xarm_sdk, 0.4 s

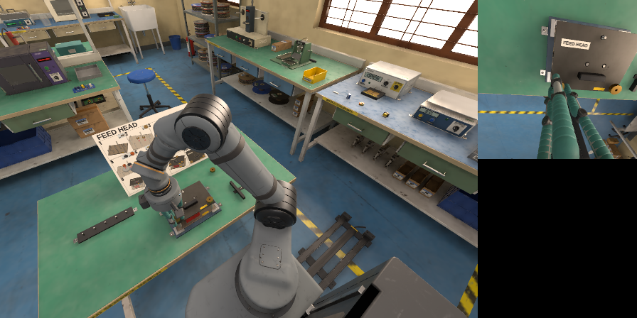R 417 114 83, 0 0 -100, 76 -65 0, 25. Base. Camera 4 122 761, 56 -40 -72, -58 -81 0
arm.set_servo_cartesian([417.2, 114.1, 82.7, -179.9, -0.2, 49.7])
arm.set_gripper_position(166)
base.move(0.0, 0.0, 0.0)

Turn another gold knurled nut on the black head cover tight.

arm.set_servo_cartesian([418.7, 114.3, 82.8, -179.9, -0.2, -5.5])
arm.set_gripper_position(114)
base.move(0.0, -0.1, 0.0)
